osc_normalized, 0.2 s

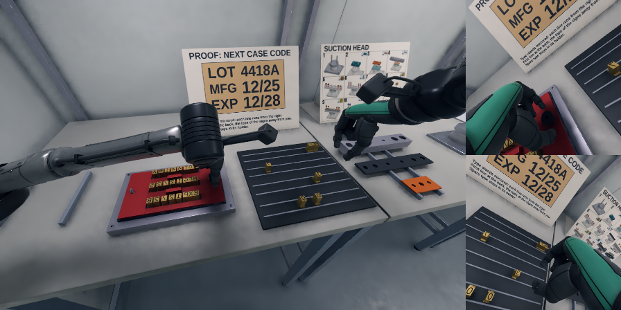R 466 -272 127, 0 0 -100, 100 0 0, 16, tips 15 25 124, 15 68 126, 7 44 74, -10 40 66, -21 39 60. L 470 27 50, 0 0 -100, -99 -16 0, 26, tips 15 -19 124, 15 -75 125, 7 -44 74, -10 -39 64, -22 -39 59. Base. Camera 180 -4 373, 74 -4 -67, -5 -100 1

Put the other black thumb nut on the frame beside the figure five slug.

[0.000, 0.000, 0.000, 0.000, 0.000, 0.000, 0.68, 0.000, 0.000, 0.000, 0.000, 0.000, 0.000, 0.000, 0.000, 0.000, 0.000, 0.000, 0.000, 0.000, 0.000, 0.000, 0.022, 0.044, 0.112, 0.000, 0.000, 0.000, 0.46, 0.000, 0.000, 0.000, 0.000, 0.000, 0.000, 0.000, 0.000, 0.000, 0.000, 0.000, 0.000, 0.000, 0.000, 0.000, 0.000, 0.000, 0.000]
